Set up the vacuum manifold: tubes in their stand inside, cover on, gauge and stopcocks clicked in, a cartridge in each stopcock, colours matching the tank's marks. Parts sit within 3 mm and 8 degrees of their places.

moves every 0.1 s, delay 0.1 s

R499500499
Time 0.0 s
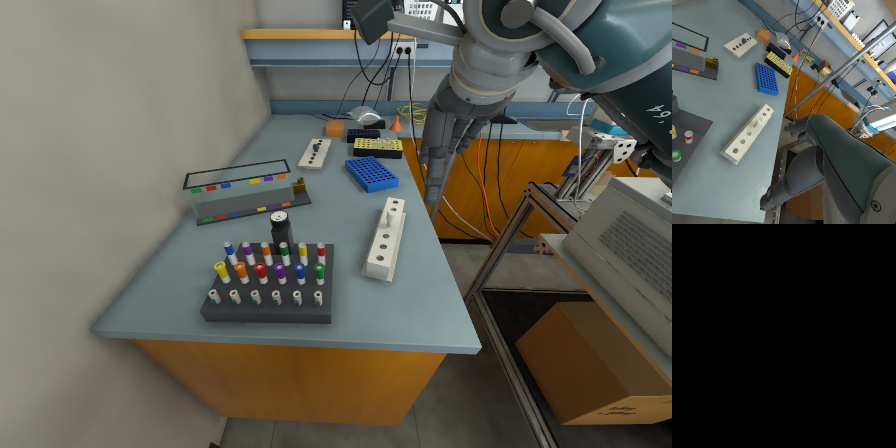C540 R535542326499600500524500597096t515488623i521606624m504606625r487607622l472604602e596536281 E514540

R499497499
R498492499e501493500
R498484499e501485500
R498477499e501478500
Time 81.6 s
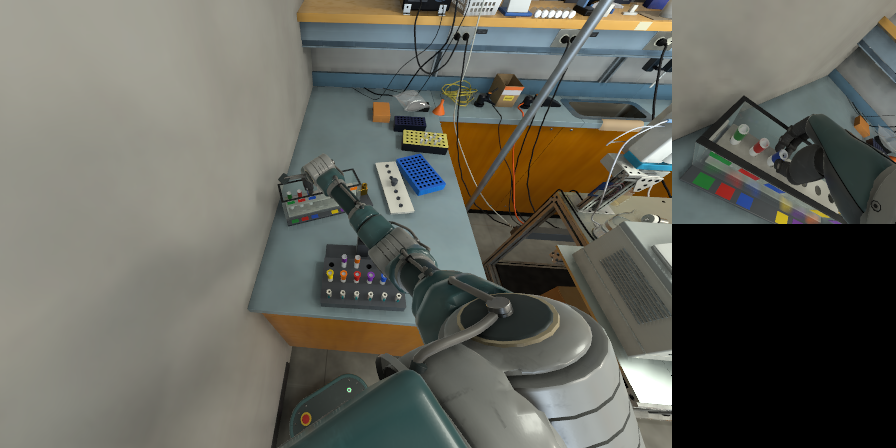C554 R479661405497600505470494595007t514537624i523560625m506558625r490543556l478542551e534615310 E471554

R500501499t500513495i499493497m500494497
Rt500510497i499494498m500495498
Rt500503499i500498499m500498499
Rt500499500i500501500m500501500
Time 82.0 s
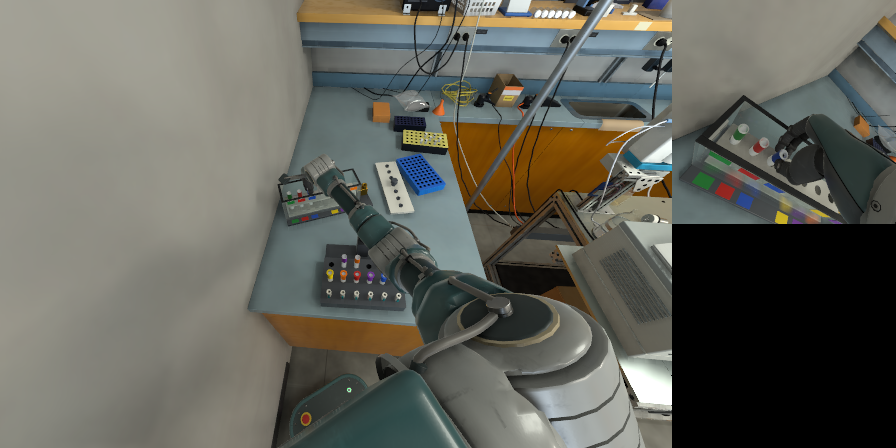C554 R479661405497600506470494595007t514537624i523560625m506558625r490543556l478542551e534615310 E471554

Rt500499500i500502500m500502500
Rt500498500i500502500m500502500
Rt500498500i500503500m500503500
Rt500498500
Rm500503501
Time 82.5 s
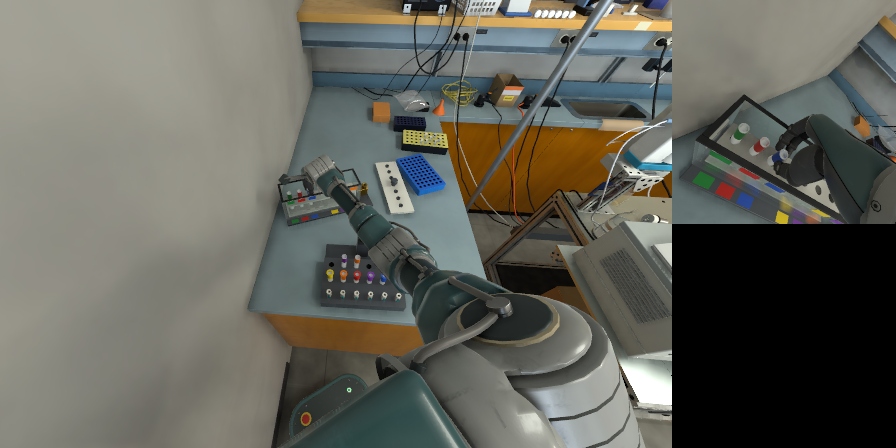C554 R479662405497600505470494595011t514534624i524563625m506559625r490543556l478542551e534615310 E471554

R500497499i500499500m500503501
R500486499i500497500m500504501
R503474496
R512467484500502500500t500498500i500499500m500501500r500499502l500499501e521502498
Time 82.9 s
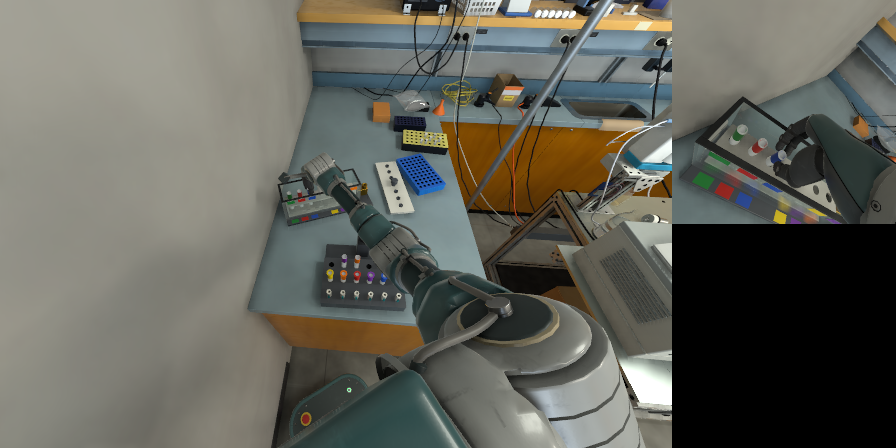C554 R479658405497600506470494595014t514533624i524562625m506563625r490543556l478542551e535615310 E471554

R524468470499504499500t501498500r500500504l501497503
R534475459499505500500t501498500i500501501r500499504l500499504
R538483455499506500500r500497504l500499503
R539492453499507500500m501499500r500497504l501499506
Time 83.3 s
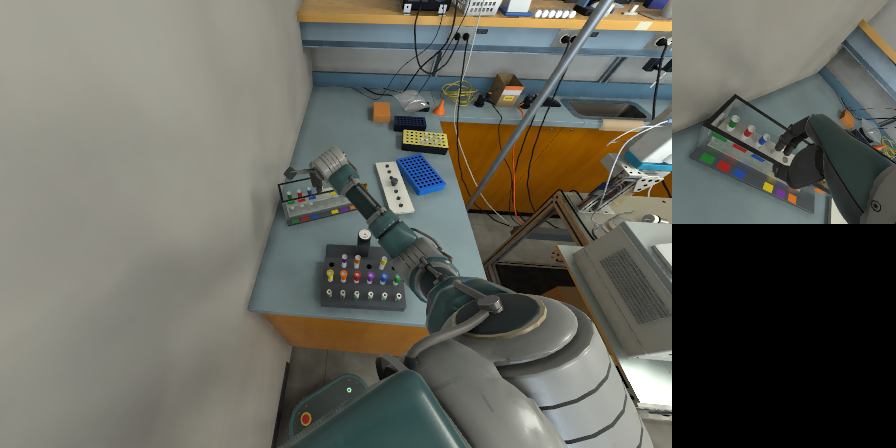C554 R491646391498600506477494597017t515531624i524562626m506563625r490542560l478540554e551619303 E471554

R538496453499507499500r500499504
R539499453498508499500r500501503
R540501453498508499500r500500502
R540503453499508500500r500500502
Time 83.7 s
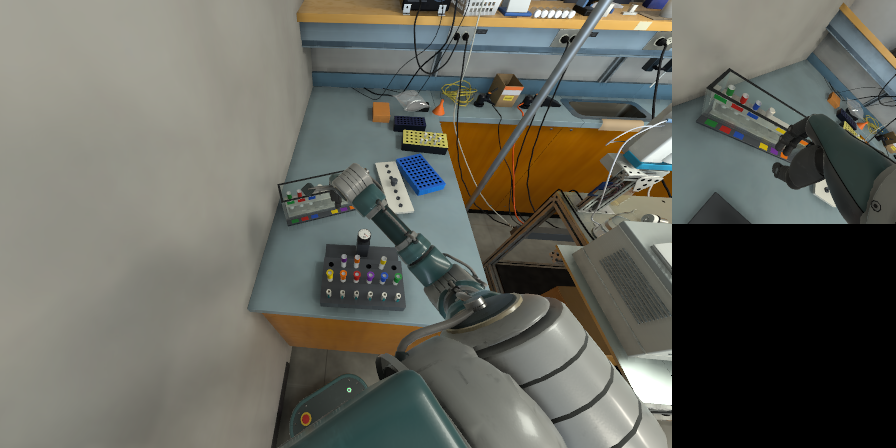C554 R505645374498600505486495599016t515531624i524562626m507562625r490541564l479539559e563623292 E471554

R540505452499508500500
R539507453499508499500
R539509453499507499500
R539512454499507499500e535490450
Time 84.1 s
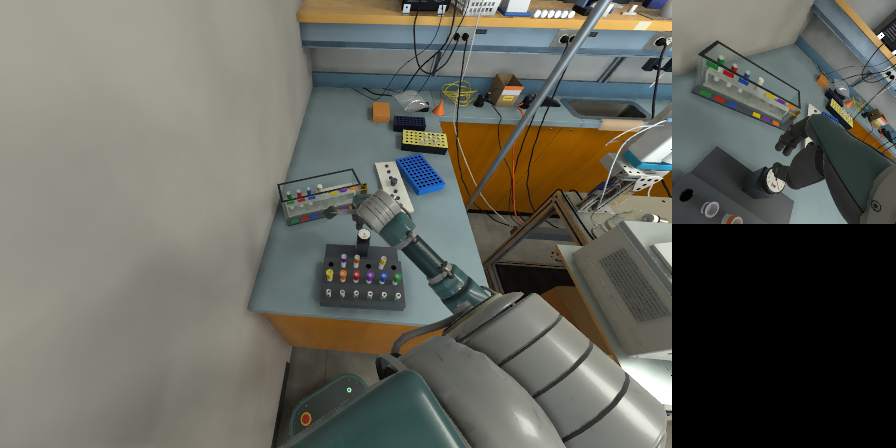C554 R521647356499600505496495600016t515531624i524562626m507562625r490540566l479539559e578624275 E471554

R538515455499506499500
R532516462499504499500
R525515469499503500500
R515511480
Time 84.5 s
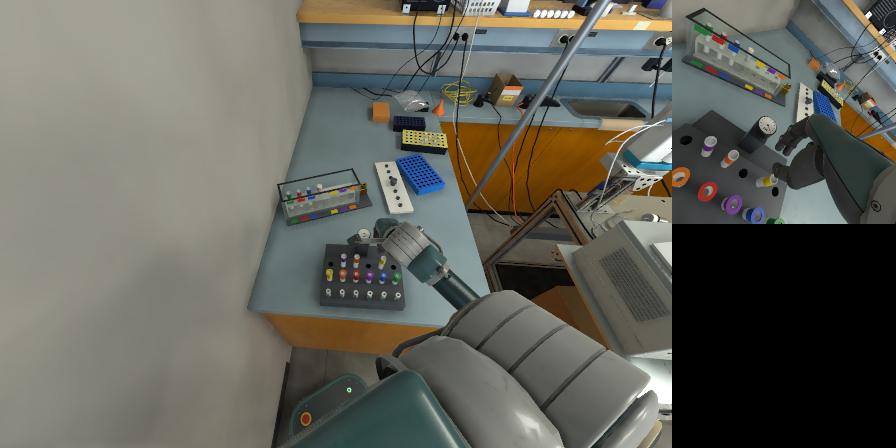C554 R535653340500600504503496600016t515531624i524562626m507562625r490540566l479539559e590619255 E471554

R508507489
R503504496
hold
hold
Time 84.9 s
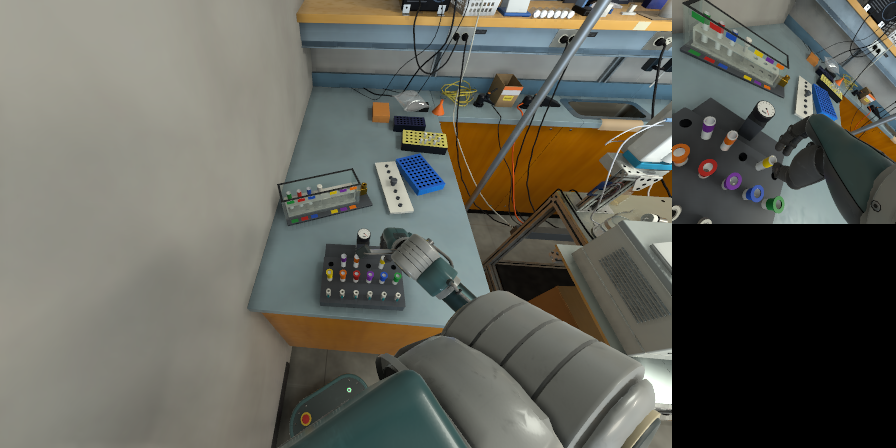C554 R538656336500600504504496600016t515531624i524562626m507562625r490540566l479539559e592617247 E471554

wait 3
R499500500
hold
R499500500
hold
hold
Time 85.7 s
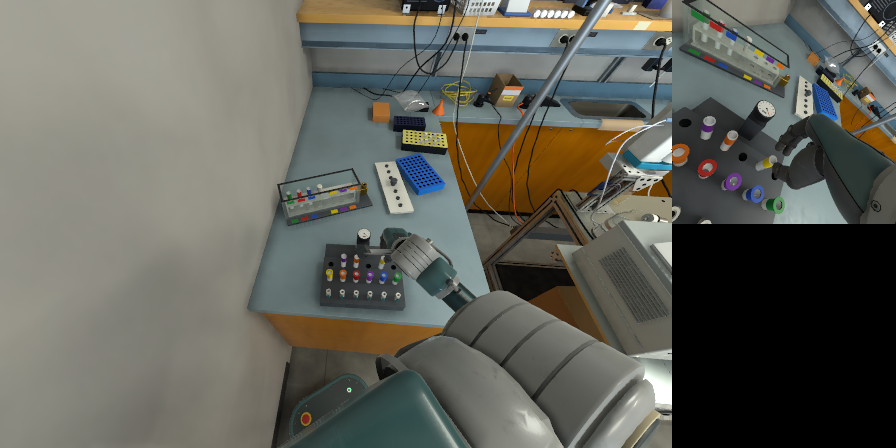C554 R538656336500600504504496600016t515531624i524562626m507562625r490540566l479539559e592617247 E471554

R498510499t500495500i500505500m500505500
R497519498500500499500
R497519498
R498513499
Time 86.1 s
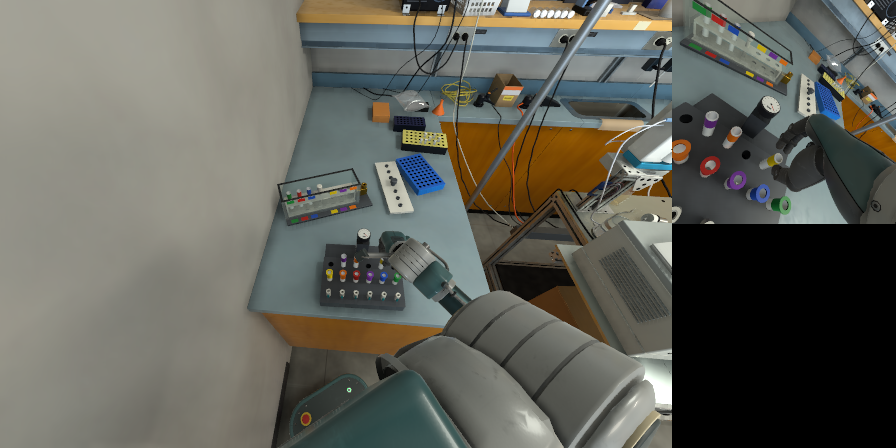C554 R538661336501600503504497600025t515527624i524567626m507567625r490540566l479539559e591618246 E471554

hold
hold
hold
Rt500503500i500496500m500497500
R499500499t500505500i500494500m500495500
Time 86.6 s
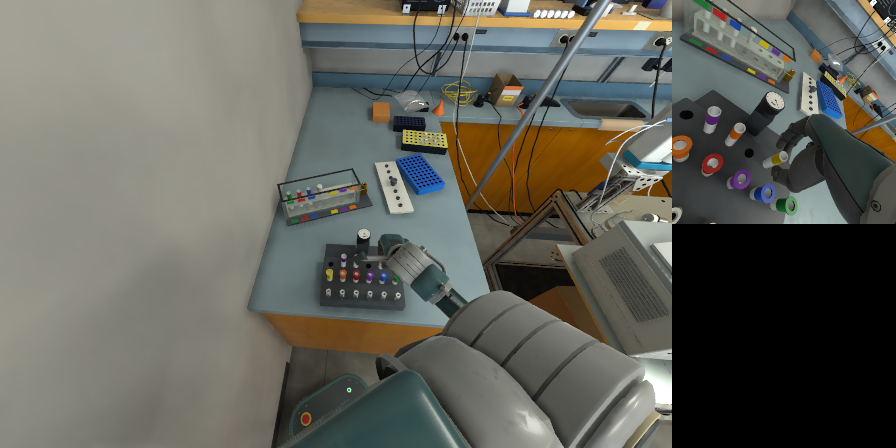C554 R538663336501600503504496600025t515527624i524567626m507567625r490540566l479539559e590619245 E471554

Ri500493499m500495500
Rt500504500i500493499m500495500
Rt500503500i500494500m500495500
Rt500504500m500495500
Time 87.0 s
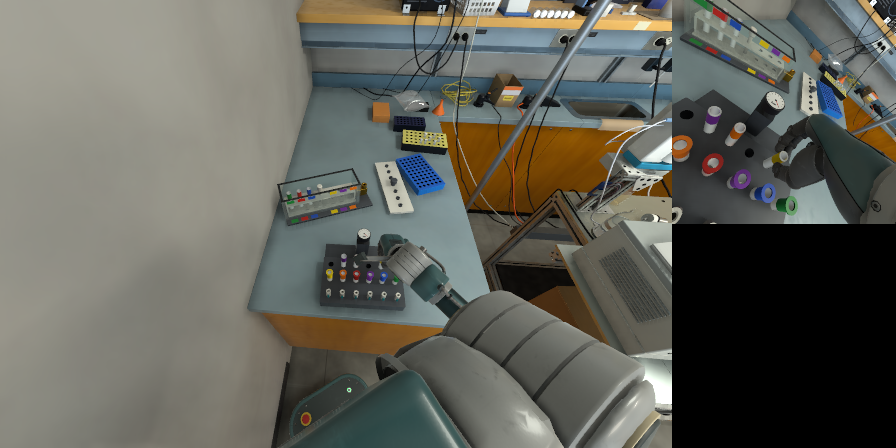C554 R538663336501600504504496600012t515532624i524558625m507560625r490540566l479539559e590619245 E471554

Rt500504500i500497500m500495500
Rt500501500m500499500
Rt501507498i499496498m499497498r500500499
Rt502513495i498493497m499494496r500500497l500500498
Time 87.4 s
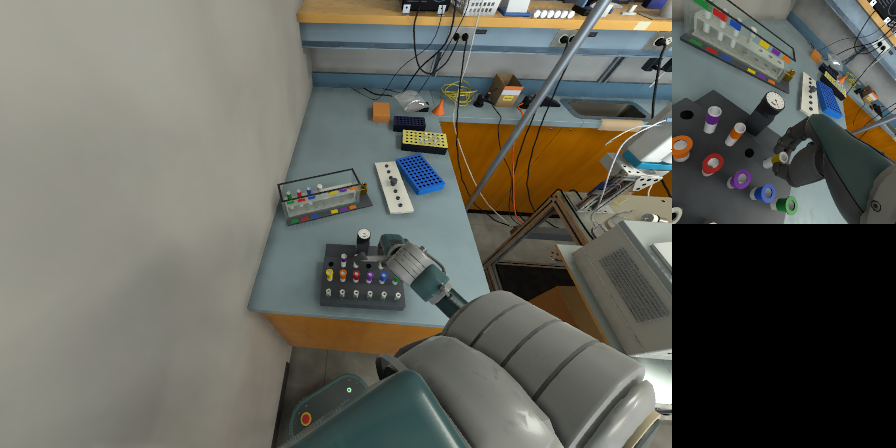C554 R538663336501600504504496600010t515532625i524557626m507558626r490540566l479539559e590619245 E471554

R499498500t502518494i498492497m499492496l501500497
R499490500r500500497
R499480500r500500497l501501497
R499473499t501515495i498492497r500500497e509493508
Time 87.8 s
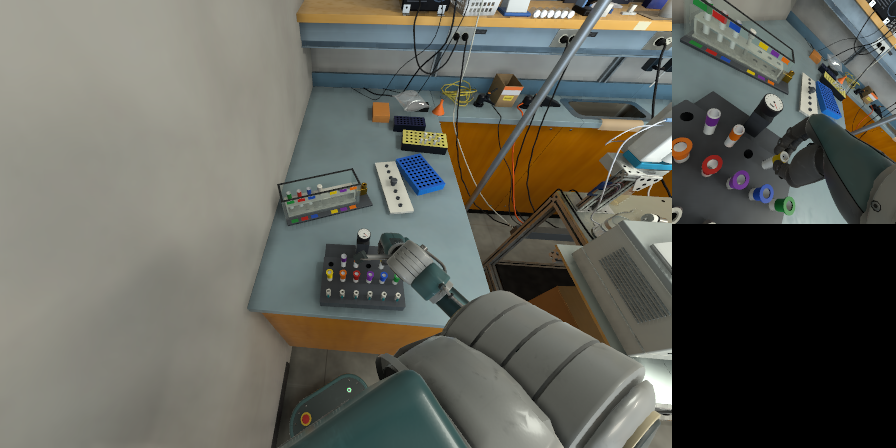C554 R538660336501600504505496600007t515535624i524555625m506558625r490540562l479539556e591618246 E471554

R499468500m500492496r500500497l500500498
R496461506500498500500r500500497l500500498
R492454514500497500500
R486455525500496500500
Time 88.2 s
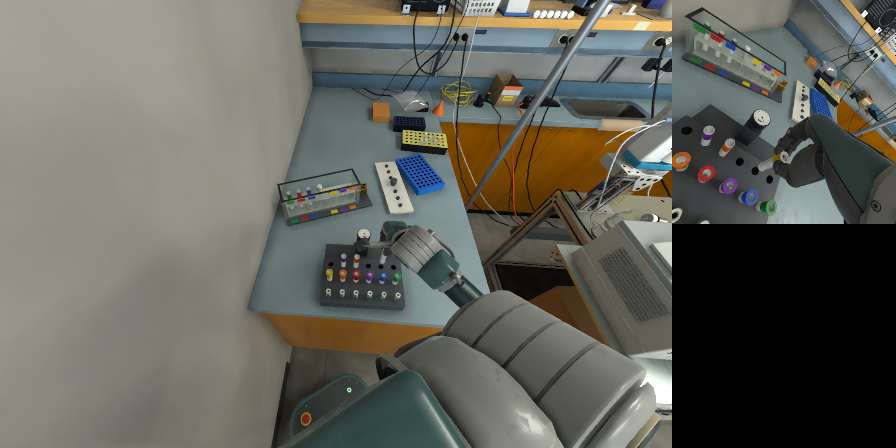C554 R537647337500600504503496600007t515535624i523555625m506558625r490540559l479540553e593617251 E471554

R481461534500495500500r500501498l500501498
R477470541500494500500t500510497i499495499m500494498e490494561
R475476545500493500500e485492559
R474483547500493500500i499495498r499501499l500501499
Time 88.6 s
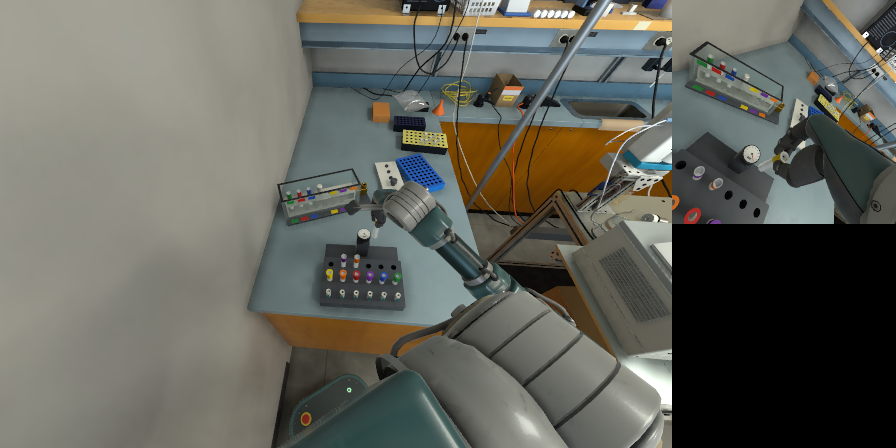C554 R530632352500600504496496600007t515534624i523556626m506558625r490541557l479541551e591615272 E471554

R473487548500493500500t500512496i499493497m499493497
R473492548500493500500t500514495m499492496r500502499
R473496549501493500500t500516495m499491496
R473500549501493500500
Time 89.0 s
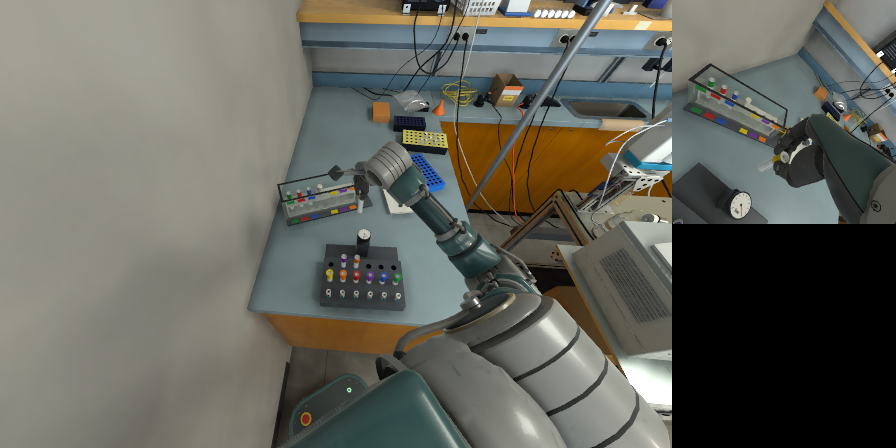C554 R518627374501600503485497599007t514535624i524555625m506558625r490543556l478541551e577612296 E471554

R472502548501493500500t501515495
R472504548501494501500r499500500
R472506548501494501500
R473509548501495500500
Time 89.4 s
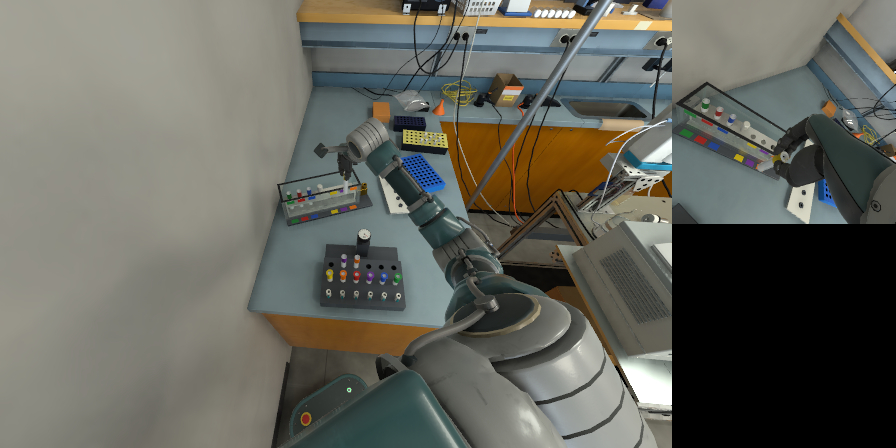C554 R509628392500600502477498597006t514535624i524555625m506558625r490543556l478541551e567610306 E471554

R474511547502495500500
R477511539502496500500
R482510529
R489508517501499500500
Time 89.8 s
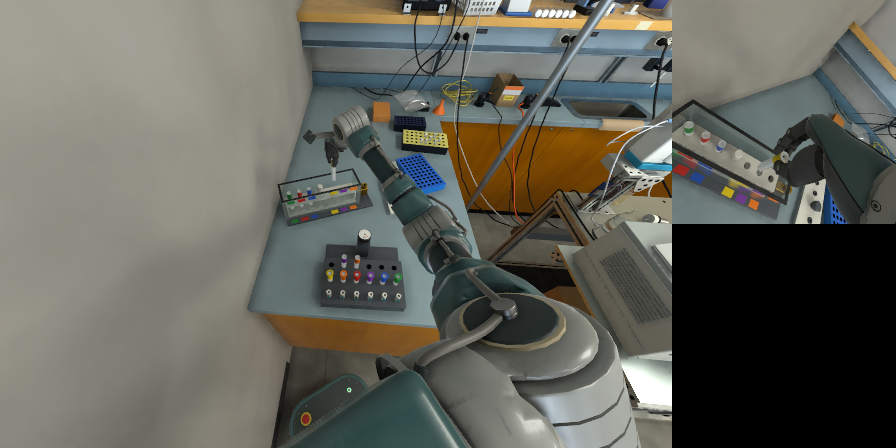C554 R499632412500600503471497596006t514535624i524555625m506558625r490543556l478541551e549604318 E471554

R494505508
R497503502
R498501500
R498501499
